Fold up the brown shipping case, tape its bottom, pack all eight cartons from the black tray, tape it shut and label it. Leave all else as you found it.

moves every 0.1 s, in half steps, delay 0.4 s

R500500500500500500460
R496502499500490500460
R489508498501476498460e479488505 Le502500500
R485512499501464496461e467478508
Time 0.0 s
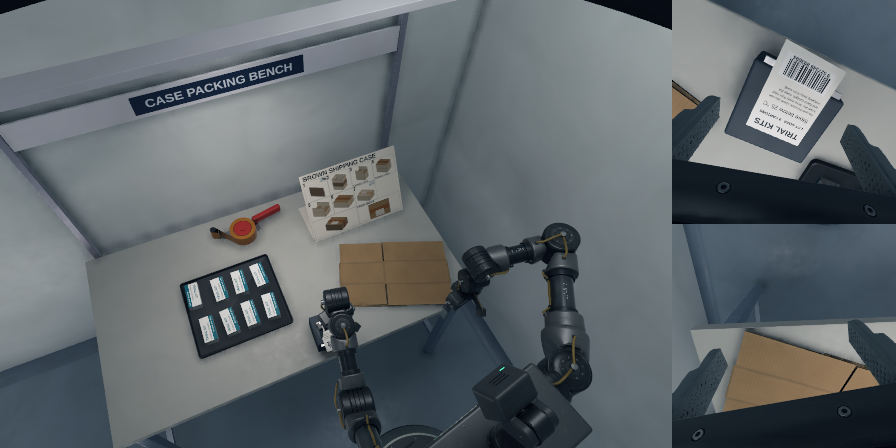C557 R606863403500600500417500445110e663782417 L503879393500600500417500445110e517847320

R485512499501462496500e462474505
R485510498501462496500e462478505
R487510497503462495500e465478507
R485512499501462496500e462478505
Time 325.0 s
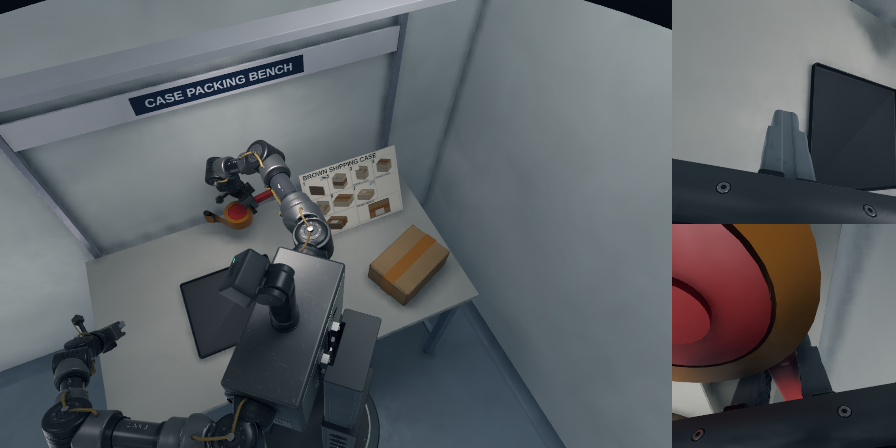C557 R423880525532592522445499584022e446779495 L329860389509573567590465526000e355777296

R497606497
R497578497
R500546498
R500526498
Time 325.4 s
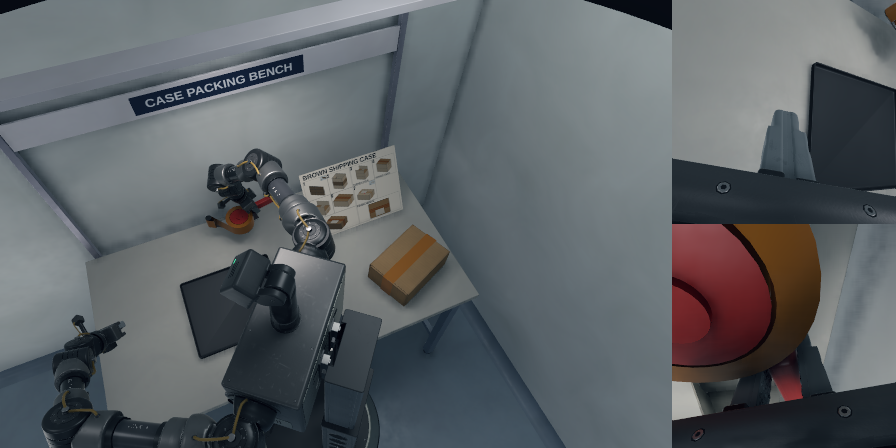C557 R423895525532592520446501584022e441790490 L329860389509574567590465526000e355777296

R502526500500500502528
R500516498
hold
hold
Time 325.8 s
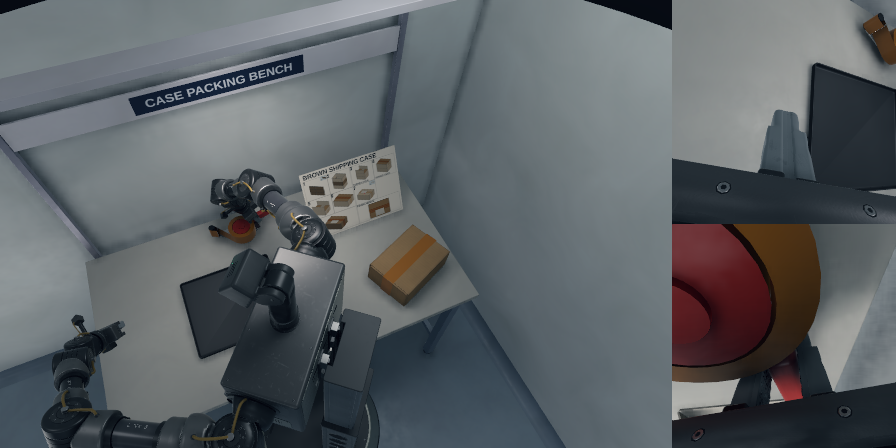C557 R423908524532593521446500584022e437802484 L329860389509573567590465526000e355777296

R500500500
hold
hold
hold
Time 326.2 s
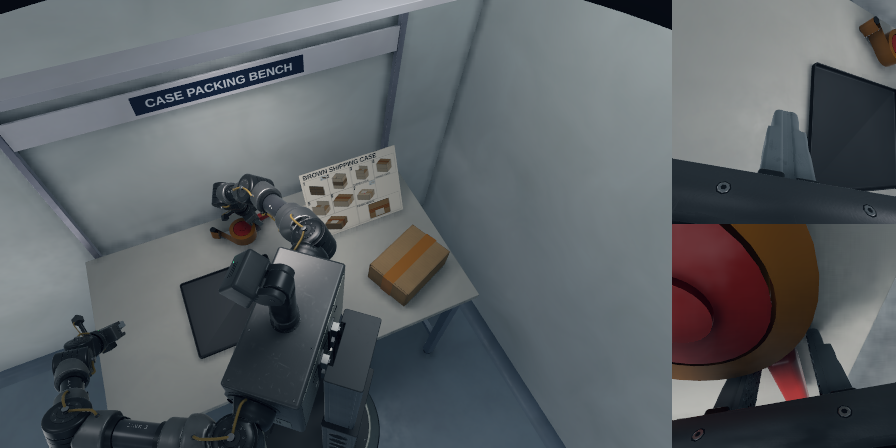C557 R423910524532593521446500584047e437804482 L329860389509573567590465526000e355777296

R500452500
R500404502
R500376502
R503382495500502500500
R498400492501514504500
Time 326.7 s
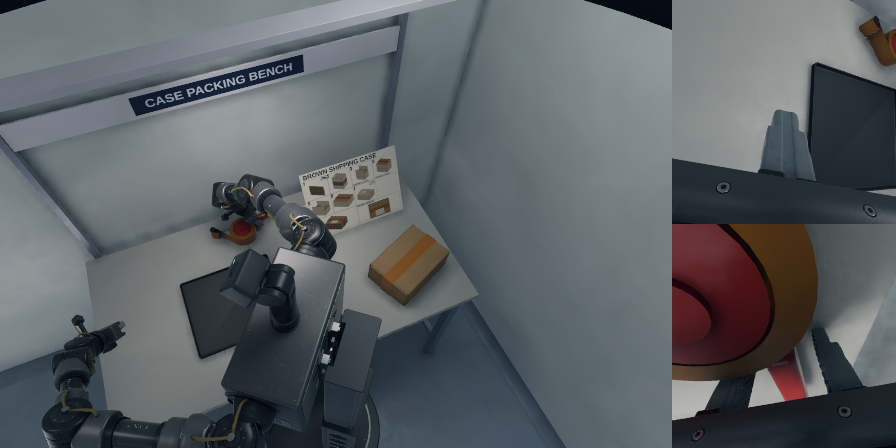C557 R423909524532593521445500584050e438801484 L329860389509573567590465526000e355777296

R494420491500528510500
R493432489501536514500
R493432489504538516500
R495432489504538516500e531454519
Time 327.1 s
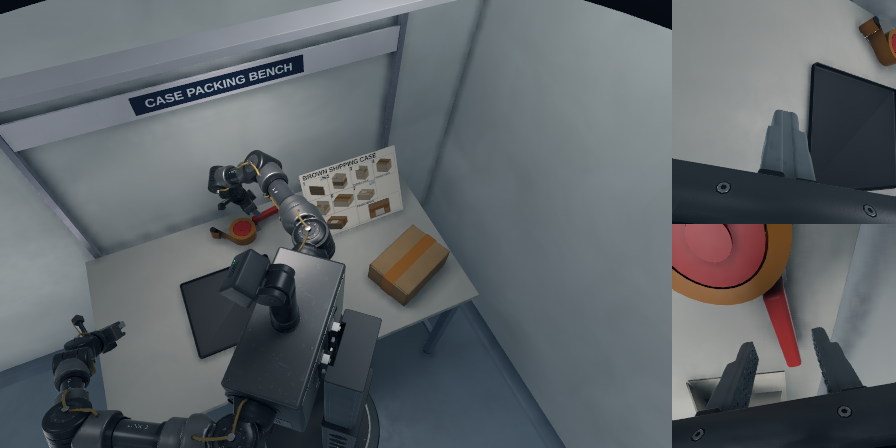C557 R423888524531593521446499584050e445785493 L329860389509573567590465526000e355777296

R493432487504538516500e530446513
R491432488503536514500e526446512
R489432490501536514500e529450509
R492432492502536516500e531450507
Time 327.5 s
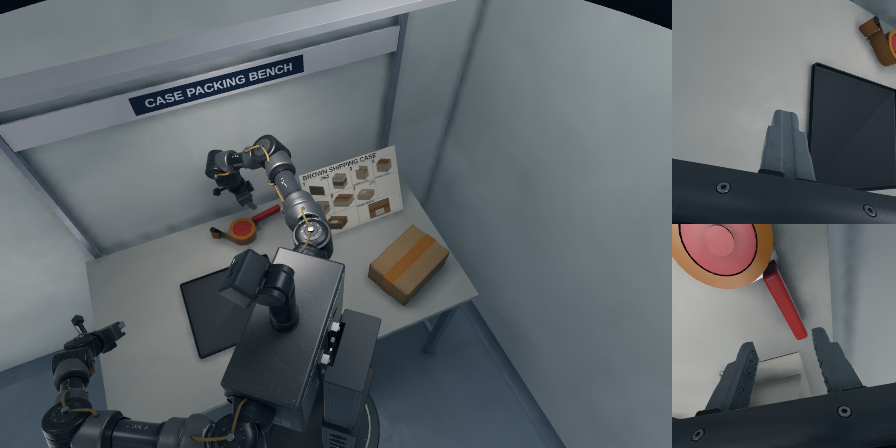C557 R421873522526595516466493594050e453775498 L329860389509573567590465526000e355777296

R493434489504536516500e532458506
R493434489504536516500e530464505
R491436490504536516500e530462503
R489438490504536516500
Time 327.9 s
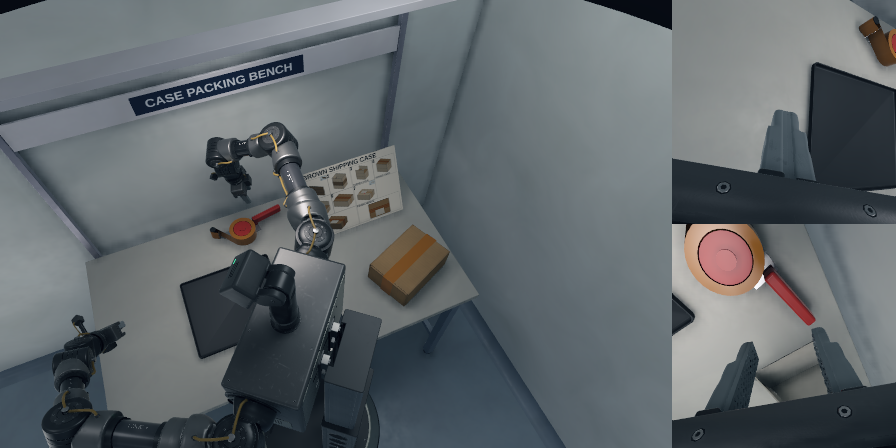C557 R419857520518598512497488599050e461762501 L329860389509573567590465526000e355777296

R489440488501536514500
R491444490501536514500e525472500
R492448492504536516500e525474500
R491450490504536516500e527476500
